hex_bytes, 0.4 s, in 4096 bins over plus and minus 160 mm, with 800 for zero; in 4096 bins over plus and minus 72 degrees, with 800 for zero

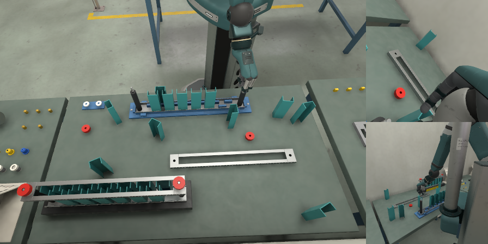R 187 598 489, -6 100 -4, 25 -3 -97, 7, tips 15 31 124, 15 63 126, 6 43 74. Base. Camera 773, -4 86 50, 100 4 0

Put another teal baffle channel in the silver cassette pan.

C459F87CA818885795ED0800800800800800800800800800800800800
